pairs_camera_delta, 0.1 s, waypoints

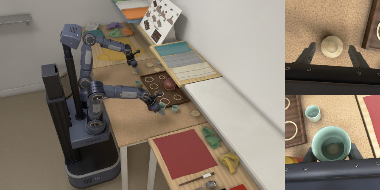R 134 107 1575, 60 50 62, 22 64 -73, 56. L -63 -230 2019, 27 62 74, 47 58 -66, 76. Base. Camera 1993, 3 -76 -65

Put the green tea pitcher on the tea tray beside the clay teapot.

R: position x=-1 y=-12 z=+0 rotation rx=+0.2 ry=+0.3 rz=+0.0 grip=-5 | L: position x=+0 y=-1 z=+0 rotation rx=+0.4 ry=-0.1 rz=-0.3
